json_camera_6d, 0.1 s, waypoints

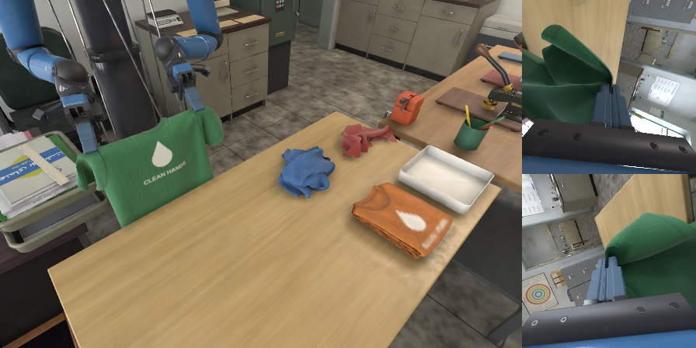R -390 -56 688, 40 87 -30, -20 40 89, 3. L -174 -182 832, 47 84 -27, 24 -41 -88, 3. Base. Camera 650, 0 -75 -66
{"right": {"position": [-0.390, -0.056, 0.688], "rotation": [-0.895, 0.294, -0.336, -0.204, 0.401, 0.893], "gripper": 0.003}, "left": {"position": [-0.174, -0.182, 0.832], "rotation": [0.852, -0.347, 0.392, 0.236, -0.414, -0.879], "gripper": 0.003}, "base": [0.000, 0.000, 0.000]}

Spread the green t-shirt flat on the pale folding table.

{"right": {"position": [-0.389, -0.055, 0.687], "rotation": [-0.895, 0.292, -0.337, -0.201, 0.410, 0.890], "gripper": 0.002}, "left": {"position": [-0.174, -0.182, 0.832], "rotation": [0.852, -0.347, 0.392, 0.230, -0.424, -0.876], "gripper": 0.001}, "base": [0.039, 0.000, 0.000]}
